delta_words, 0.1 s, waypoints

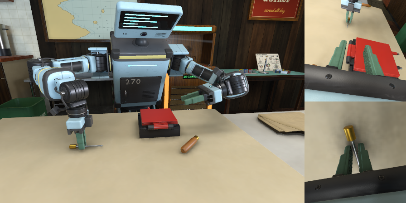R -261 358 557, 0 100 0, -12 0 99, 13. L 133 208 638, -96 27 -11, -12 -1 99, 35. Base. Camera 373, 0 32 95, 100 0 0

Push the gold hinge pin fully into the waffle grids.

R right 1 up 1 ccw 1 close 13 L right 1 up 1 tipaway 0 B500500500
